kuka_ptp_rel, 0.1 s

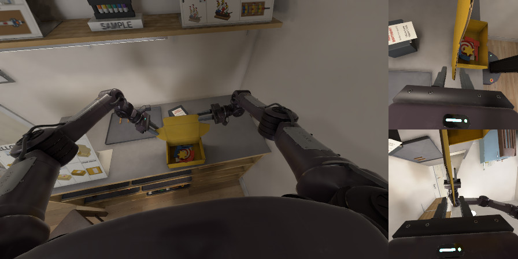R joints 65 19 -85 20 -75 80 -4, 587 -110 1068, -1 99 -11, -100 0 9, 30. L joints 68 26 -78 44 -73 17 -164, 587 141 984, -8 -53 -85, -100 1 9, 32. Torso joints 904. Base. Head -9 54. Camera 130 -11 1605, 57 -9 -82, -15 -99 0

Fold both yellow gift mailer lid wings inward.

L: PTP_REL {A1 -0.02, A2 0.01, A3 0.04, A4 0.04, A5 -0.01, A6 -0.05, A7 0.01}
